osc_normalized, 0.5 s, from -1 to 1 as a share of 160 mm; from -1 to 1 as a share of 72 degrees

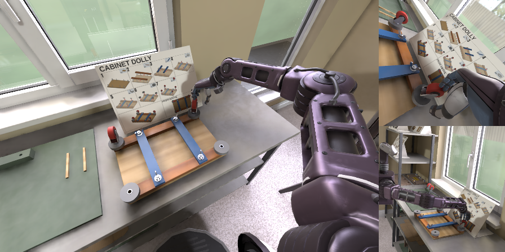R 621 -205 129, 4 3 -100, 72 69 5, 43, tips 13 12 104, 18 68 105, 3 68 107, -11 66 102, -23 68 92. Base. Head -15 49. Camera 125 -22 557, 63 -17 -75, -26 -97 0

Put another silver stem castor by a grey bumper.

[-0.093, 0.090, 0.177, -0.062, -0.068, 0.087, -0.24, 0.000, -0.026, 0.000, 0.000, 0.025, 0.001, 0.002, 0.015, -0.011, 0.000, 0.029, 0.000, 0.002, 0.036, 0.001, 0.000, 0.000, 0.000, 0.000, 0.000]
